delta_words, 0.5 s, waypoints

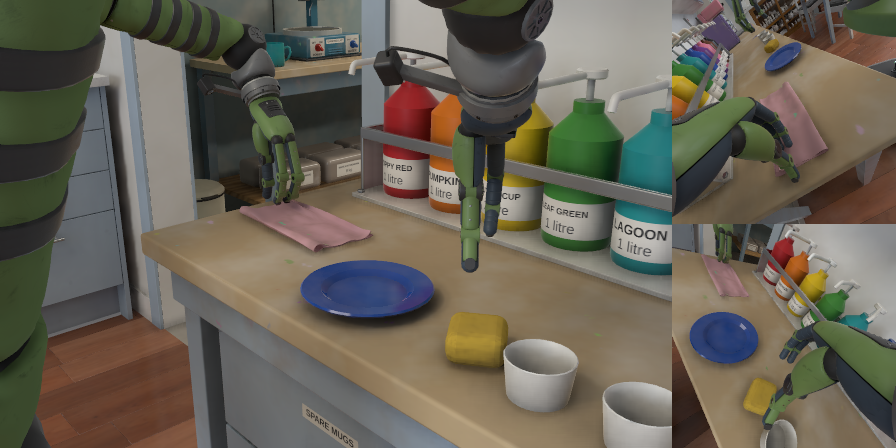R 132 248 653, 0 100 0, 29 0 96, 84, tips 15 -9 143, 23 90 144, 6 91 144. L -107 346 1140, 0 100 0, -58 0 82, 33, tips 15 -17 147, 23 -64 143, 6 -65 144. Camera 1234, 0 33 94, 100 1 0

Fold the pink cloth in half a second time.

R right 0 close 1t500501500i500500500m500500500 L right 3 down 14 near 4 tipaway 0 close 15t500492500i500507500m500509500
